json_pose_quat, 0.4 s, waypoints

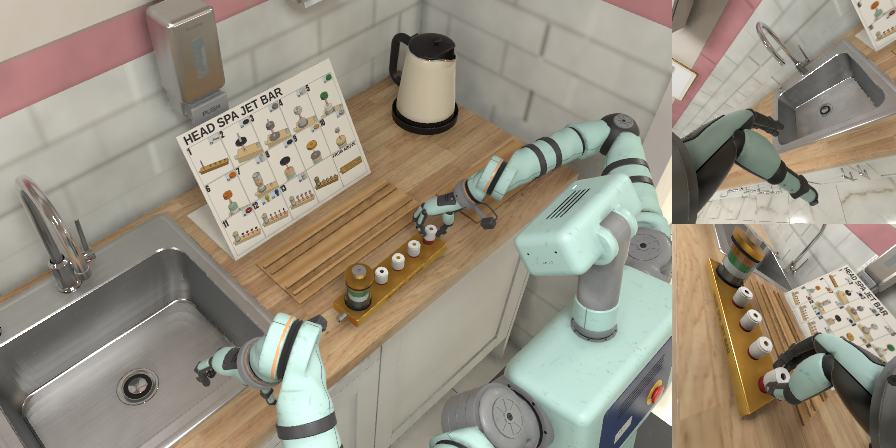R 481 -107 63, 9 4 -100, 80 59 10, 19, tips 14 23 104, 20 54 105, 5 56 105. L 356 478 272, 0 1 -100, -91 -42 -1, 81, tips 13 10 103, 18 -89 104, 3 -90 105. Base. Camera -88 690 1118, 50 -46 -73, -68 -73 -1
{"right": {"position": [0.481, -0.107, 0.063], "rotation": [0.029, 0.449, 0.892, 0.039], "gripper": 0.019, "thumb": [0.014, 0.023, 0.104], "index": [0.020, 0.054, 0.105], "middle": [0.005, 0.056, 0.105]}, "left": {"position": [0.356, 0.478, 0.272], "rotation": [0.004, -0.842, 0.539, 0.000], "gripper": 0.081, "thumb": [0.013, 0.010, 0.103], "index": [0.018, -0.089, 0.104], "middle": [0.003, -0.090, 0.105]}, "base": [0.000, 0.000, 0.000]}

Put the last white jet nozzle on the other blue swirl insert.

{"right": {"position": [0.485, -0.105, 0.059], "rotation": [0.021, 0.449, 0.893, 0.021], "gripper": 0.004, "thumb": [0.016, 0.034, 0.101], "index": [0.019, 0.049, 0.105], "middle": [0.005, 0.050, 0.103]}}
